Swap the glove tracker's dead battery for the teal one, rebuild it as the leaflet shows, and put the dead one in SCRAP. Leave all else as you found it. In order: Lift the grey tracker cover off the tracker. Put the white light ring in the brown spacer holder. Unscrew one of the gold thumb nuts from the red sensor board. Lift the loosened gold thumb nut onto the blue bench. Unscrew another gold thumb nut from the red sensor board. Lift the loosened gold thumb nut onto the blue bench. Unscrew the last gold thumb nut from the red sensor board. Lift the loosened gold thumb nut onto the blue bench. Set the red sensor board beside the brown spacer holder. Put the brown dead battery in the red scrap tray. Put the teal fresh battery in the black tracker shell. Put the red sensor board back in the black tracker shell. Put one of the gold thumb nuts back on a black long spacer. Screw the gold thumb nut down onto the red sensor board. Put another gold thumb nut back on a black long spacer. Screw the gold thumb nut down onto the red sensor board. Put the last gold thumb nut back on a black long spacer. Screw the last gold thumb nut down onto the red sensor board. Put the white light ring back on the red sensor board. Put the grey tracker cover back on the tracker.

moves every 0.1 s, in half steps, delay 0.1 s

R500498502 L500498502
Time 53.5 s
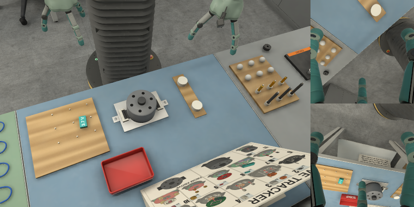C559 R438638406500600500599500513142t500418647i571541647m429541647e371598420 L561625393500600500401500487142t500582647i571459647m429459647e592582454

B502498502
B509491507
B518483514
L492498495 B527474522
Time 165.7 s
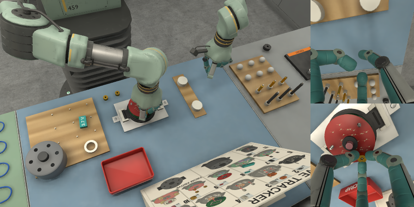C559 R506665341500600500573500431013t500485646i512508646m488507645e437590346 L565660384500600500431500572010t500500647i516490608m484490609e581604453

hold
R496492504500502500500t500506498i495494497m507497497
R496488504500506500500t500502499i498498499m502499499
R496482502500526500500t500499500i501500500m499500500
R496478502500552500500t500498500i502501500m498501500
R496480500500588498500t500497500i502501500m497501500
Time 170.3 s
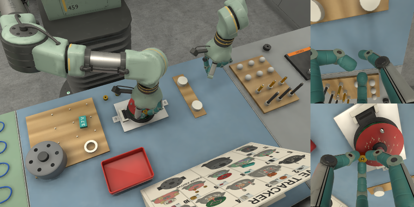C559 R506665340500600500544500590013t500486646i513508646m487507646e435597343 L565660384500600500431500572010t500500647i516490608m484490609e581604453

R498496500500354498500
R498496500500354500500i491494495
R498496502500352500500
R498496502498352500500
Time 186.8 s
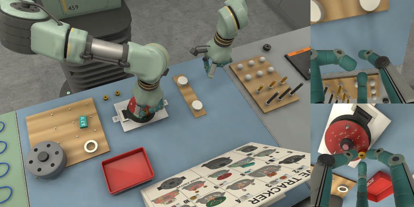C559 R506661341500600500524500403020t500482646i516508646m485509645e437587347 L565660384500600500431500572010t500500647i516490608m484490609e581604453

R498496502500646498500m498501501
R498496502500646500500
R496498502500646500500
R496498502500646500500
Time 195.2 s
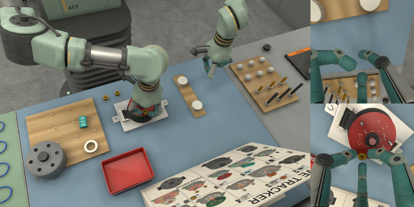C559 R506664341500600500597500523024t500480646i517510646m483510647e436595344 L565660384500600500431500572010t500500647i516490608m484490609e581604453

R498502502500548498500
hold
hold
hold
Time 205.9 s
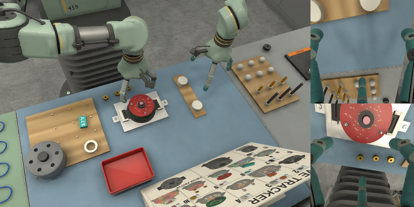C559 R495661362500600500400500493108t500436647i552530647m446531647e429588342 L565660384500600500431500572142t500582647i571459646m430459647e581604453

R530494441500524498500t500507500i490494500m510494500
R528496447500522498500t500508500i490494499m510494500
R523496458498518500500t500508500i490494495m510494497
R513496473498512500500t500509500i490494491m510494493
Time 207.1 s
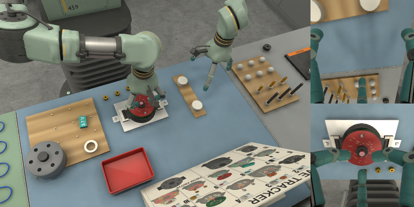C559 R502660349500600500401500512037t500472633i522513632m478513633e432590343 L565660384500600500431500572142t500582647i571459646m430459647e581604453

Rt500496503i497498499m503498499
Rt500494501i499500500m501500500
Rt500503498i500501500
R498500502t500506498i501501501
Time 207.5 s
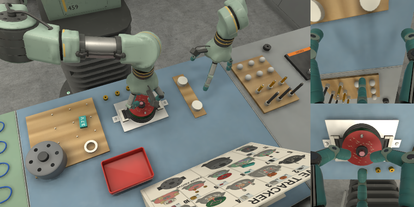C559 R502660349500600500401500512036t500470634i521512632m479512633e432590343 L565660384500600500431500572142t500582647i571459646m430459647e581604453

R498502502
R498506502
R498508502
R498508502
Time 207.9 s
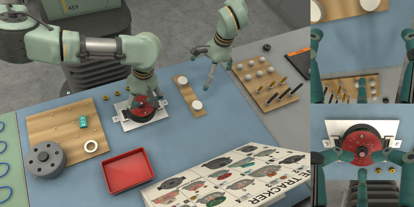C559 R502661349500600500401500512033t500476633i522513633m479512633e433591343 L565660384500600500431500572142t500582647i571459646m430459647e581604453

R498508502
R498508502
R498508502
R498508502
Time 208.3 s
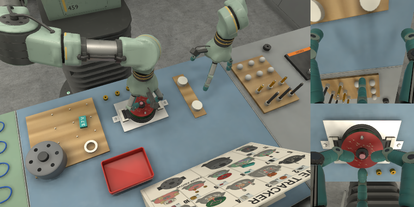C559 R502663349500600500401500511033t500476633i522513633m479512633e433592343 L565660384500600500431500572142t500582647i571459646m430459647e581604453

R498508502
R496512502
R496516502
R496518502
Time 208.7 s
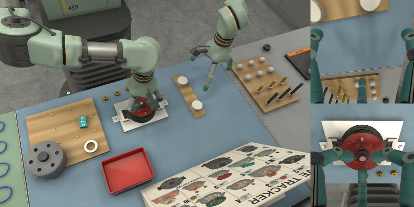C559 R502666349500600500401500511033t500476633i522513633m479512633e433593343 L565660384500600500431500572142t500582647i571459646m430459647e581604453

R498516502
R498512502
hold
hold
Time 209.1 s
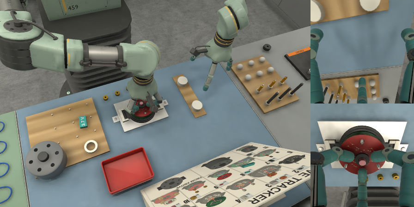C559 R502668349500600500401500512033t500476633i522513633m479512633e433595343 L565660384500600500431500572142t500582647i571459646m430459647e581604453

hold
Rt500503500i497498500m503498500
Rt500510500i490494500m509495500
Rt500501499i497498499m503498499
Rt500501500i498499500m502499500
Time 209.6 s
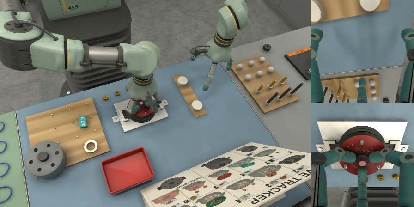C559 R502668349500600500401500511023t500481633i517510633m483510633e433595343 L565660384500600500431500572142t500582647i571459646m430459647e581604453

Rt500499499i498498498m501499499
Rt500503499i495497498m504497498
Rt500504498i493496497m506496497
Ri495497497
Rm505498498
hold
Lt500496500i497502500m502501500
R498492502i495497497m505497497 Lt500488500i490506500m510506500
R498484502t500504498i494497497m506497497 Lt500488500i489506500
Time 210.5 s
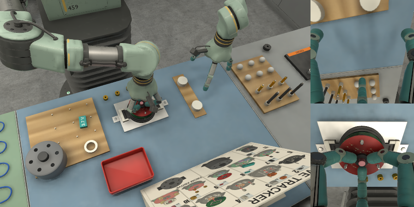C559 R502668349500600500401500512021t500480632i516509632m485509632e433595343 L565660384500600500431500572142t500580647i569460647m431460647e581604453

R496474502t500503498i495497497m505497497 Lt500490500i490506500m509505500
R492466499 Lt500493500i490506500m509505500
R465464492 Lt500495500i490506500m509505500
R433468485 Lt500495500i490506500m509505500
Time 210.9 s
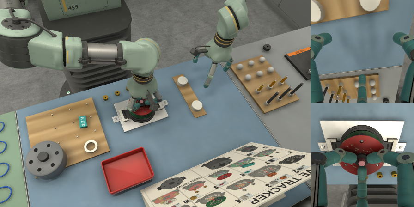C559 R502664349500600499401500511021t500480632i516509632m485509632e431592342 L565660384500600500431500572114t500566647i555468647m444467647e581604453

R398478477 Lt500494500i490506500m509505500
R378488471 Lt500493500i490506500m509505500
R367496468 Lt500492500i490506500m509505500
R365498467 Lt500492500i490506500m509506500
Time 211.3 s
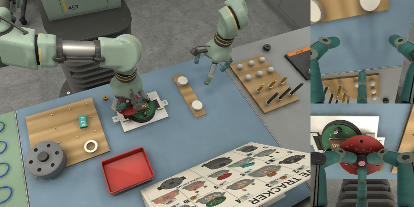C559 R485661345501600499401501511021t500480632i516509632m485508632e413589336 L565660384500600500431500572092t500559647i543475647m454473647e581604453

R365498467 Lt500492500i496503500m510506500
R365498467t500504497i494497496m506497496 L496498500t500492500i496503500m505503500
R364498469t500503498i495497497m505498497 L483496494500504500500t500491500i497502500m505503500
R364498469m505497497 L462494484500506500500t500493500i499500500m501501500
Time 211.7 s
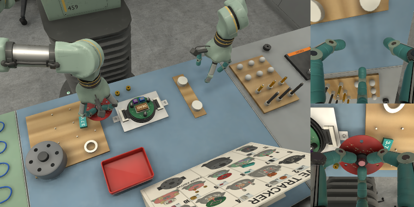C559 R464661339501600499401501512021t500480632i516509632m485508632e395588334 L565660384500600500431500572074t500550647i537479647m463479647e581604453

R365498467 L433490469500510500500t500492498i488507497m514508496
R365498467 L408488456500512500500t500498500i498501500m502501500
R365498467 L393486446500516500500t500493499i492504498m508504498
R369502468 L385486443500516500500t500498500i504497501m495497501
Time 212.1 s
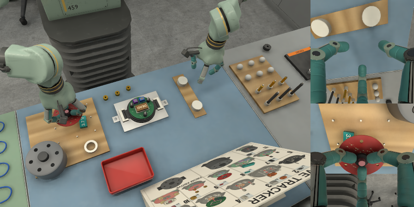C559 R438661333501600499401501512021t500480632i516509633m485508632e365588338 L553659378500600500436500576058t500541646i530483646m470483646e579603441

R382526471 L383486443500516500500t500498500
R404554478 L381486445500516500500
R437572487 L381488445498518500500
R470572495 L383488443498518502500i501500500
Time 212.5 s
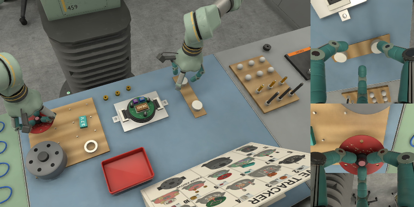C559 R420665328501600500401501512021t500480632i516509633m485508632e352592342 L536657369501600500442500582061t500539646i533481646m467481646e574601428

R492556501 L385488443500518502500
R500536502 L385488445500516502500e428500400
R502516502 L389492448500516500500
L398500453498514500500
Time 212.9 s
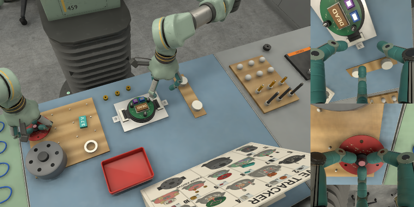C559 R416677327500600500401500511021t500480632i516509633m485508632e350598342 L515655359500600500452500587062t500539646i534481646m466481646e563600410

Rt500504498m506497497 L429512466498512500500
Ri494496496m506497496 L462524482498508502500
Rt500505498i493496496m507497496 L488522495
L498512500500502502500
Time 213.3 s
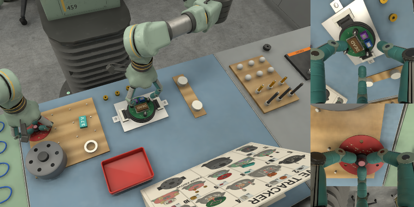C559 R416677327500600500401500511021t500480632i516509632m485508632e350598342 L501658352501600500459500591062t500539646i534481646m466481646e553602399

hold
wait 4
L502498502
L504498502
hold
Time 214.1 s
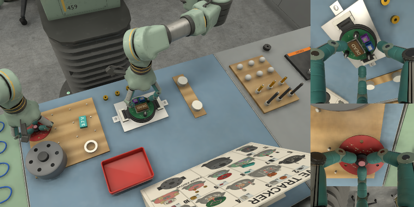C559 R416677327500600499401500511021t500480632i516509632m485508632e350598342 L501659352500600500459500591062t500539646i534481646m466481646e553602399

hold
hold
R500498502
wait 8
Rt500502499i496497498m504498498 L502512502
R500496502t500500499i499500500m501500500 L504528500500502500500
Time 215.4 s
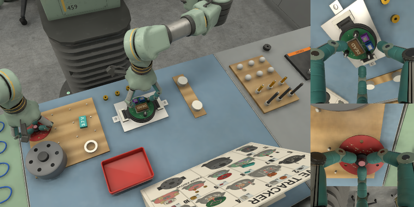C559 R416677327500600500401500511021t500480632i516509632m485508632e350598342 L501659352500600500459500591062t500539646i534481646m466481646e553602399

R500490502t500498500i501501500m499501500 L504540500
R500480502t500497500i503502500m497502500 L504538498
R502460502t500496500i504502500m496502500 L502530500
R502442504t500496500i506503500m493504500 L502520502
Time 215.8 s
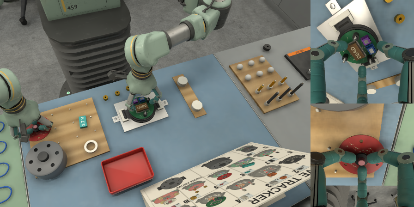C559 R416676327500600500401500512023t500478632i516509632m484509632e350598342 L501665351500600500460500592062t500539646i534481646m466481646e553606399

R502428504i505503500 L502510504
R500422504
R500434502
R500450502 L500498502
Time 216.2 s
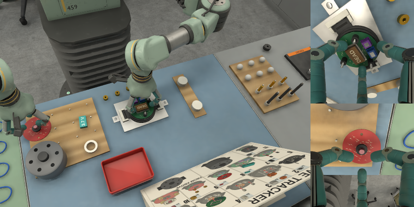C559 R416663328500600499401500512035t500475632i522513632m478513632e348591345 L502668351500600500460500592062t500539646i534481646m466481646e554608399

R502472502
hold
hold
hold
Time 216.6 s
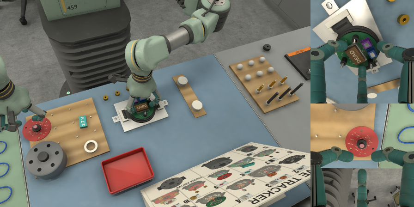C559 R416659327500600500401500512036t500474632i523513633m477513632e348589345 L502668351500600500460500592062t500539646i534481646m466481646e554608399

hold
hold
hold
R504498504
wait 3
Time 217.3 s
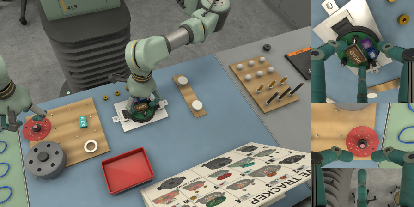C559 R416659328500600500401500511036t500474632i523513633m477513632e349589345 L502668351500600500460500592062t500539646i534481646m466481646e554608399

hold
Li497502501m503502501
hold
Li497502501m503502501
Li496502501m503502501
Lm504502501
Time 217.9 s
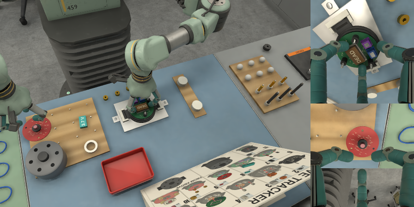C559 R416659328500600500401500511036t500474632i523513633m477513632e349589345 L502668351500600500460500592057t500539646i530483648m469482648e554608399

Li496502501
Li496502501m504502501
Lm504502501
Li496502501
Lm504502501
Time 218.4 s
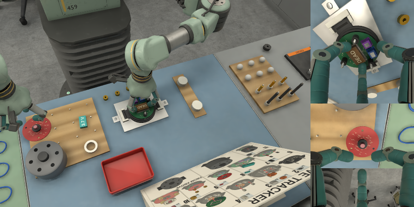C559 R416659328500600500401500512036t500474632i523513633m477513632e349589345 L502668351500600500460500592052t500539646i527485650m473485650e554608399

Li496501501m504501501
hold
L502500502500502500500i496501501m505500501
Li495500501
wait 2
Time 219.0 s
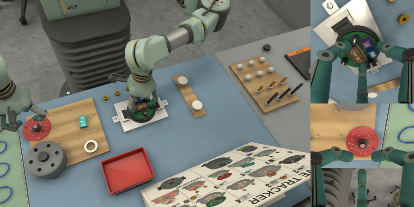C559 R416659328500600500401500512036t500474632i523513633m477513632e349589345 L502667351500600500461500592052t500539646i527485652m473485652e554607399

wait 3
L502498504
L502494504
L500490504
L500484502
R500496502 L500476502
